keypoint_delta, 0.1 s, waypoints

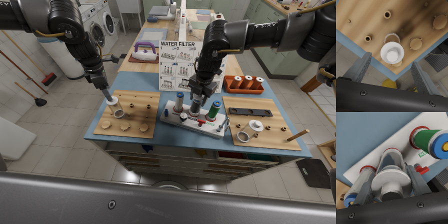R 146 443 400, 0 100 0, 74 0 -67, 56. L -278 396 409, 0 100 0, 42 0 -91, 77. Camera 1467, 0 80 60, 100 0 0

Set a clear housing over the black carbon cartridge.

R501501502549500514455500485 L501500501498501499500501500
